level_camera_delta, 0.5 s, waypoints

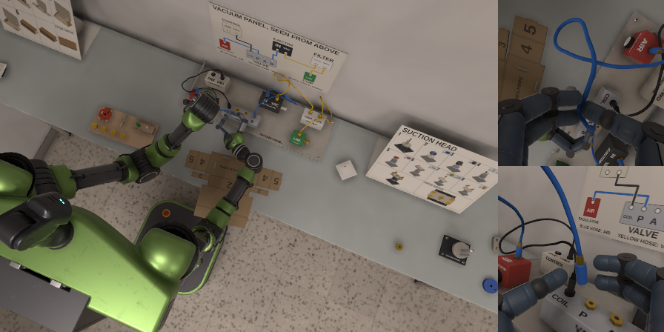R -73 1328 535, -14 -17 98, 94 -33 8, 26, tips 0 -22 130, 12 21 131, -12 21 131. L -153 1244 500, -7 100 0, 1 0 100, 0, tips 0 8 130, 12 -8 131, -12 -7 131. Base. Camera 1438, 0 97 23, 100 0 0

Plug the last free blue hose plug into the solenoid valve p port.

R498498509500500500501t500500500i500500500m500500500 L500500500t500493495i500506497m500505497 B500500500
